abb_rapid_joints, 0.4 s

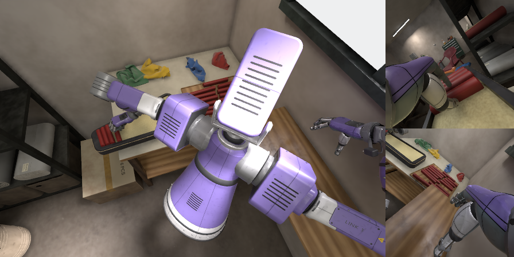R joints 68 94 -15 125 125 -79 -24, 331 -270 372, 0 0 -100, 47 88 0, 96, tips 15 -12 123, 21 106 124, 4 106 125, -13 107 122. L joints 75 112 -117 113 57 -90 172, -52 597 82, -41 20 -89, 80 -39 -45, 18, tips 15 -24 124, 15 -70 125, 7 -44 73, -10 -41 64. Torso joints 455. Base. Camera -229 -63 1006, 41 30 -86, 60 -80 0
T_ROB_R: MoveAbsJ [67.9,93.6,-15.2,124.6,125.4,-78.7,-23.9], vmax, fine, tool0;
T_ROB_R: g_MoveTo 96.0;
T_ROB_R: Set_thumb [15.0,-12.0,123.1];
T_ROB_R: Set_index [21.1,105.7,124.2];
T_ROB_R: Set_middle [4.0,106.2,125.3];
T_ROB_R: Set_ring [-12.5,106.7,121.6];
T_ROB_L: MoveAbsJ [75.4,112.1,-117.0,113.3,56.8,-90.4,171.7], vmax, fine, tool0;
T_ROB_L: g_MoveTo 17.6;
T_ROB_L: Set_thumb [14.7,-24.0,124.5];
T_ROB_L: Set_index [15.2,-69.7,125.4];
T_ROB_L: Set_middle [6.7,-43.5,72.9];
T_ROB_L: Set_ring [-10.0,-41.0,64.3];
Set_torso [454.8];
Set_base [0.0,0.0,0.0];

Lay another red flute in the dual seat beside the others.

T_ROB_L: MoveAbsJ [74.9,112.7,-117.7,112.8,56.3,-88.9,171.3], vmax, fine, tool0;
T_ROB_L: g_MoveTo 17.4;
T_ROB_L: Set_thumb [14.9,-23.8,124.5];
T_ROB_L: Set_index [15.1,-69.5,125.4];
T_ROB_L: Set_middle [6.6,-43.7,73.7];
T_ROB_L: Set_ring [-10.0,-40.2,65.8];
Set_base [-0.3,0.0,0.0];
